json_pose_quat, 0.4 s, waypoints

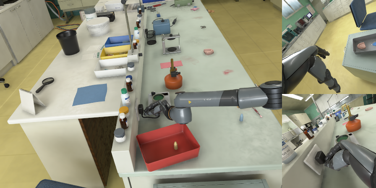R 543 -839 57, 55 -71 -43, -80 -60 -3, 0, tips 17 38 124, 24 53 124, 6 55 125, -13 40 67. L 605 -10 261, 0 0 -100, -100 0 0, 96, tips 17 13 122, 29 -106 123, 6 -107 125, -18 -107 121. Camera 1103 -117 792, -50 -66 -56, -73 67 -14
{"right": {"position": [0.543, -0.839, 0.057], "rotation": [0.225, 0.754, -0.385, 0.483], "gripper": 0.000, "thumb": [0.017, 0.038, 0.124], "index": [0.024, 0.053, 0.124], "middle": [0.006, 0.055, 0.125], "ring": [-0.013, 0.040, 0.067]}, "left": {"position": [0.605, -0.010, 0.261], "rotation": [0.000, 0.708, -0.706, 0.002], "gripper": 0.096, "thumb": [0.017, 0.013, 0.122], "index": [0.029, -0.106, 0.123], "middle": [0.006, -0.107, 0.125], "ring": [-0.018, -0.107, 0.121]}}

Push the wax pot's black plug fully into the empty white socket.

{"right": {"position": [0.552, -0.845, 0.055], "rotation": [0.220, 0.757, -0.379, 0.485], "gripper": 0.003, "thumb": [0.018, 0.039, 0.124], "index": [0.025, 0.062, 0.126]}, "left": {"position": [0.607, -0.013, 0.260], "rotation": [0.000, 0.708, -0.707, 0.000]}}
